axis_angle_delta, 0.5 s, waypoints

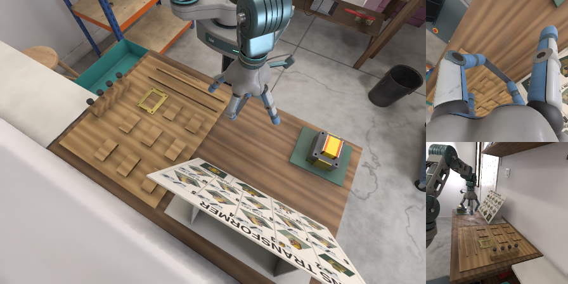R 419 231 140, 0 -1 -100, 100 -2 0, 72, tips 0 -45 157, 108 0 151, 0 46 158, -99 0 155. Base. Camera 758 335 617, -37 -21 -91, -51 86 1

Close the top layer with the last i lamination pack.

position: -3.2 19.4 0.4; rotation: 0.30 0.06 0.95 2.0; gripper: 5.7; thumb: 0.0 1.5 -0.4; index: 0.0 0.0 0.0; middle: 0.0 -2.4 -0.8; ring: 0.0 0.0 0.0
base: 0.0 0.0 0.0
